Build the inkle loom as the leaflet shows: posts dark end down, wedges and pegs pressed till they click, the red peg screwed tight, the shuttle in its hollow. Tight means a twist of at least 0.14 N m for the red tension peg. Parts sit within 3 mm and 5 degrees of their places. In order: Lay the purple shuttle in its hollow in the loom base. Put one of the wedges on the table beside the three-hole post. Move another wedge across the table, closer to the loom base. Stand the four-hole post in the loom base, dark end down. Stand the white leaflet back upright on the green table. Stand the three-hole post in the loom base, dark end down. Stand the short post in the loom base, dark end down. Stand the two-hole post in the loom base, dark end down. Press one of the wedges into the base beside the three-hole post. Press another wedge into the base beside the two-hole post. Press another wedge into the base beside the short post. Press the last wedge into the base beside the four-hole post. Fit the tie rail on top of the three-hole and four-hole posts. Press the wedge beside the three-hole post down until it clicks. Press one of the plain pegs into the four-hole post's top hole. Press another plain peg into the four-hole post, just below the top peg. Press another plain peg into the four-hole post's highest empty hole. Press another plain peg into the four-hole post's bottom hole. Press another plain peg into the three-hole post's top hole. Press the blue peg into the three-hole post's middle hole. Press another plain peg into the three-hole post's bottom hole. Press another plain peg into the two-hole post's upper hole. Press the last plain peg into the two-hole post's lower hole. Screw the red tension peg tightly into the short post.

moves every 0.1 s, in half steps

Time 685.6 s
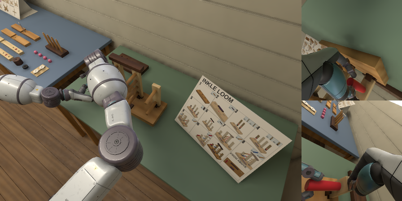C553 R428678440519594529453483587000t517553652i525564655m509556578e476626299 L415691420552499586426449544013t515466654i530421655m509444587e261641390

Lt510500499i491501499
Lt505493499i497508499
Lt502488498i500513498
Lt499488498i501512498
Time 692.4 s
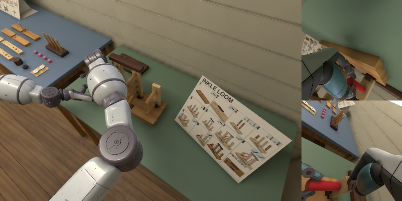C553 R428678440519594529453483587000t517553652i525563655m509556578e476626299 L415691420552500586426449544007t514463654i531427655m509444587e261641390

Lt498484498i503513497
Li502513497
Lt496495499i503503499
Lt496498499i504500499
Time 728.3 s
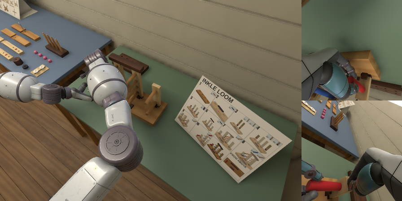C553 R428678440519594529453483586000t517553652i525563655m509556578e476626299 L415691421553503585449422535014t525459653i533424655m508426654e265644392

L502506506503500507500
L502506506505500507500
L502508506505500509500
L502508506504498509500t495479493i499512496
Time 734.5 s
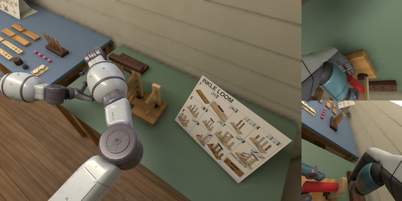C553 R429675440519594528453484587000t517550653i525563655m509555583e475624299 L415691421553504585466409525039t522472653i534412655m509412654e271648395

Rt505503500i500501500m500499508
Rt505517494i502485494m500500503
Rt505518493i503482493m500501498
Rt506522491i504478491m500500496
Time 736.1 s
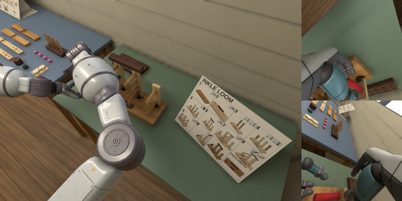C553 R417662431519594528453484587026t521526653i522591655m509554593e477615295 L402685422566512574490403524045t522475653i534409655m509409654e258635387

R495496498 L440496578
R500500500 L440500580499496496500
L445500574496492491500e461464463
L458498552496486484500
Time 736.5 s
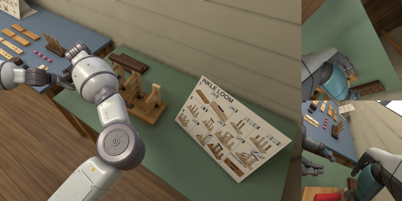C553 R417662431519594528453484587026t521525653i522591655m509554593e477615295 L390685437564511576486404525045t522475653i534409655m509409654e249626379

L471494532496482478500
L483494517496482478500
L489496511496484482500
L494496507497488486500
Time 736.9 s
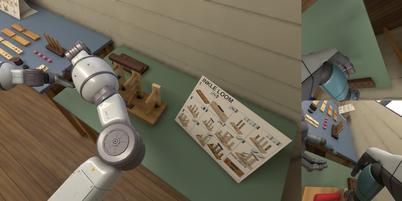C553 R417661431519594528453484587026t521525653i522591655m509554593e477615295 L387683441557505582472408525045t522475653i534409655m509409654e246624377

L495498504498492490500
hold
L498500501499498498500
hold
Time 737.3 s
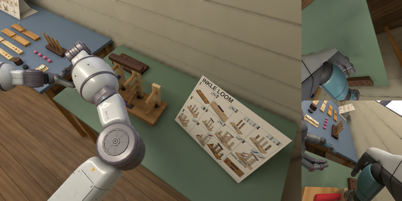C553 R417661431519594528453484587026t521525653i522591655m509554593e477615295 L386683441553504584466409525045t522475653i534409655m509409654e246624376

L500500500
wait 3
L499498496
L498494494
hold
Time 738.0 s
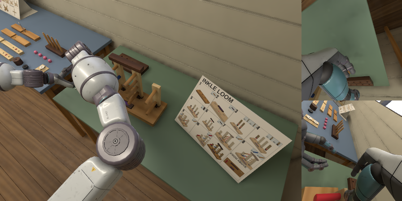C553 R417662431519594528453484587026t521525653i522591655m509554593e477615295 L385682441553504585466409525045t522475653i534409655m509409654e245624376

hold
hold
R489498487 L483496500
R475494469 L463492503
R460488449e512476481 L437486504
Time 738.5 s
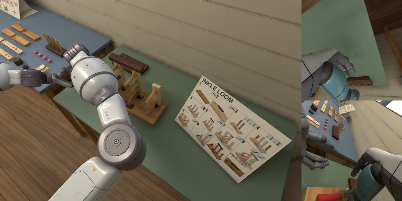C553 R416662429519594528453484587026t521525653i522591655m509554593e478614294 L384682441553504585466409525045t522475653i534409655m509409654e243621373

R450486435e513470478 L423484501
R440486426e511468479 L414490487
R436488421e511472479 L414500475
R436486419e508474482 L425508466
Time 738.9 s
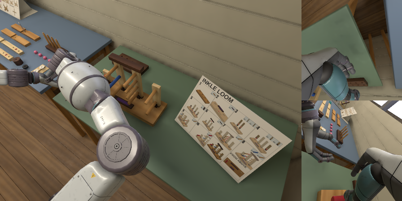C553 R404658414519594528453483587026t521525653i522591655m509554593e481608290 L366680439553503585466409525045t522475653i534409655m509409654e234610359

R436486421e506472483 L444512465
R445488433e500474489 L463514469
R456490444 L474512478
R468494461 L485506489
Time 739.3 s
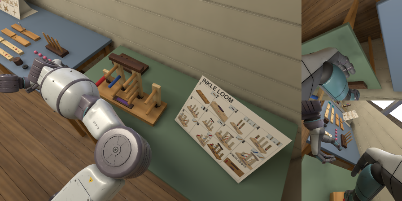C553 R393656400519594528453483587026t521525653i522591655m509554593e482603287 L357682433553503585466409525045t522475653i534409655m509409654e229607349

R477496472
R488498485
hold
hold
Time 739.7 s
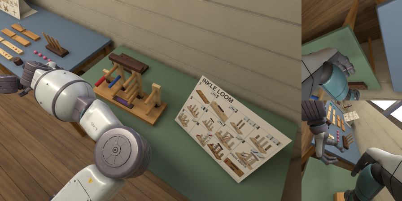C553 R390655396519594528453484587026t521525653i522591655m509554593e482603287 L356682432553503585466409525045t522475653i534409655m509409654e229607349

hold
hold
hold
hold
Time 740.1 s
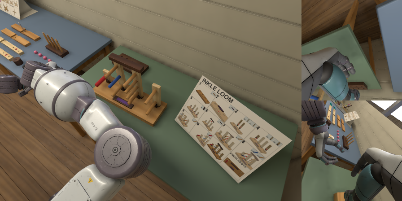C553 R390655396519594528453484587026t521525653i522591655m509554593e482603287 L356682432553503585466409525045t522475653i534409655m509409654e229607349

hold
hold
hold
hold
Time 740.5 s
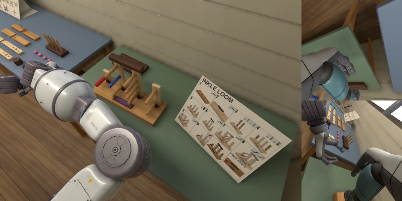C553 R390655396519594528453484587026t521525653i522591655m509554593e482603287 L356682432553503585466409525045t522475653i534409655m509409654e229607349

done
